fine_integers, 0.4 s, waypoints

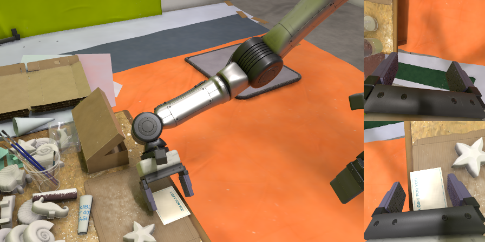R 590 -288 29, 13 72 -68, 98 -18 0, 83. L 438 39 247, 8 -35 -93, -95 25 -18, 94. Camera 920 179 670, -50 -64 -59, -79 61 0
59041,-28844,2873,-19171,-15908,-8319,8265,43769,3938,24736,17644,-23646,5061,9400

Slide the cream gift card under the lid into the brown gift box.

59110,-28840,2119,-19190,-15773,-8398,8265,43838,3960,24758,17709,-23607,5070,9400
